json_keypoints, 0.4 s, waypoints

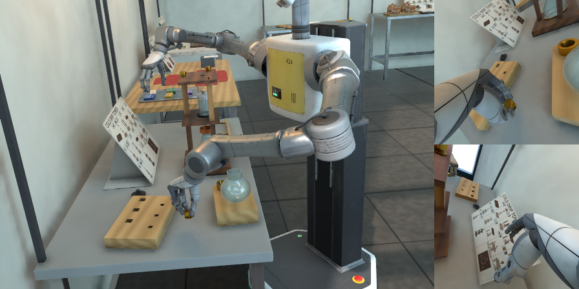R 441 -520 315, 0 0 -100, 92 39 0, 89, tips 10 -1 133, 26 104 135, 7 104 135, -11 44 71. L 615 166 72, 0 0 -100, -33 94 0, 17, tips 16 -33 134, 26 -66 135, 6 -66 135, -11 -46 61. Base. Camera 1035 1279 727, -41 -84 -35, -89 46 -7
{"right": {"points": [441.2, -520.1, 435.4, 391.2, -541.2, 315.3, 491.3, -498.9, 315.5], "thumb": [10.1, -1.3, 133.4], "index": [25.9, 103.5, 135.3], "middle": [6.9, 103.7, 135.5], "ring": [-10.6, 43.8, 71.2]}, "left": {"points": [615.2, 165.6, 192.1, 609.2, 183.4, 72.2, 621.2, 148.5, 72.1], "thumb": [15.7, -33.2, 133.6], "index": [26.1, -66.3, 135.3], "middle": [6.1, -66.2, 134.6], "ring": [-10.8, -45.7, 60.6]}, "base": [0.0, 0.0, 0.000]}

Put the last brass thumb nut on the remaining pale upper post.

{"right": {"points": [441.2, -520.0, 435.4, 391.1, -541.2, 315.4, 491.4, -498.8, 315.5], "thumb": [10.4, -1.3, 133.4], "index": [26.3, 103.6, 135.3], "middle": [6.8, 104.1, 135.4], "ring": [-10.7, 43.8, 71.3]}, "left": {"points": [606.2, 153.8, 262.5, 602.7, 164.7, 142.5, 610.0, 143.6, 142.5], "thumb": [15.7, -49.2, 128.6], "index": [24.4, -57.1, 132.5], "middle": [6.4, -59.5, 131.6], "ring": [-10.8, -46.1, 60.3]}, "base": [0.1, 0.2, 0.000]}
